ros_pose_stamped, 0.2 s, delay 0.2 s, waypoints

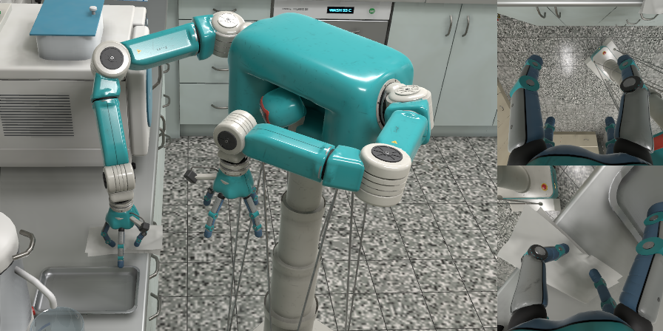R 442 -253 27, 0 1 -100, 70 -72 -1, 47, tips 0 -30 123, 98 0 106, 0 30 123, -97 0 107. L 435 109 325, 0 0 -100, 0 -100 0, 126, tips 0 73 123, 73 0 123, 0 -73 123, -73 0 123. Camera 1285 837 1263, -63 -51 -58, -66 75 5
right_pose: {position: {x: 0.4424, y: -0.2529, z: 0.0266}, orientation: {x: -0.926, y: -0.376, z: 0.000, w: 0.003}}
right_gripper: {position: 0.0467}
right_thumb: {thumb_x: 0.0000, thumb_y: -0.0303, thumb_z: 0.1231}
right_index: {index_x: 0.0984, index_y: 0.0000, index_z: 0.1060}
right_middle: {middle_x: 0.0000, middle_y: 0.0298, middle_z: 0.1233}
right_ring: {ring_x: -0.0975, ring_y: 0.0000, ring_z: 0.1068}
left_pose: {position: {x: 0.4349, y: 0.1089, z: 0.3251}, orientation: {x: -1.000, y: 0.000, z: 0.001, w: 0.000}}
left_gripper: {position: 0.1261}
left_thumb: {thumb_x: 0.0000, thumb_y: 0.0727, thumb_z: 0.1231}
left_index: {index_x: 0.0728, index_y: 0.0000, index_z: 0.1231}
left_middle: {middle_x: 0.0000, middle_y: -0.0728, middle_z: 0.1231}
left_ring: {ring_x: -0.0728, ring_y: 0.0000, ring_z: 0.1231}

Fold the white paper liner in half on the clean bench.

right_pose: {position: {x: 0.4424, y: -0.2526, z: 0.0152}, orientation: {x: -0.926, y: -0.377, z: 0.000, w: 0.003}}
right_gripper: {position: 0.0464}
right_thumb: {thumb_x: 0.0000, thumb_y: -0.0293, thumb_z: 0.1223}
right_index: {index_x: 0.0984, index_y: 0.0000, index_z: 0.1061}
right_middle: {middle_x: 0.0000, middle_y: 0.0302, middle_z: 0.1230}
right_ring: {ring_x: -0.0985, ring_y: 0.0000, ring_z: 0.1058}
left_pose: {position: {x: 0.4352, y: 0.1088, z: 0.3252}, orientation: {x: -1.000, y: 0.000, z: 0.000, w: 0.000}}
